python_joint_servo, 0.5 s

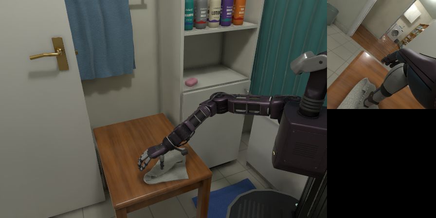R joints 84 10 -98 79 -135 35 -128, 588 156 582, 22 21 -95, 69 65 31, 81, tips 13 -11 103, 18 87 105, 3 89 105, -11 90 102, -23 87 86. Torso joints 299. Camera 239 829 1299, 34 -80 -49, -92 -38 -2
arm.servo_j([1.460, 0.168, -1.717, 1.384, -2.363, 0.610, -2.234])
arm.gripper.move(0.081)
arm.move_thumb(0.013, -0.011, 0.103)
arm.move_index(0.018, 0.087, 0.105)
arm.move_middle(0.003, 0.089, 0.105)
arm.move_ring(-0.011, 0.090, 0.102)
arm.move_little(-0.023, 0.087, 0.086)
torso.move(0.299)

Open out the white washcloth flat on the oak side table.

arm.servo_j([1.527, 0.293, -1.753, 1.628, -2.255, 0.808, -2.188])
arm.move_thumb(0.013, -0.011, 0.104)
arm.move_index(0.018, 0.089, 0.104)
arm.move_middle(0.003, 0.090, 0.105)
arm.move_little(-0.023, 0.087, 0.085)
